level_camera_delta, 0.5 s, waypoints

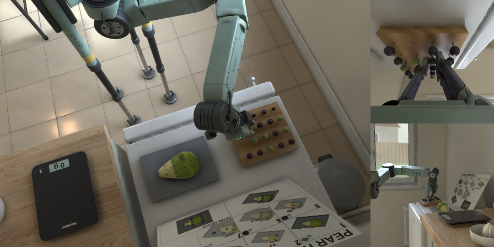R 143 790 251, 47 87 15, -30 0 95, 16. Base. Camera 1699, -6 94 32, 100 6 0

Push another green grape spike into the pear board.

R497466499496496500496 B500500500
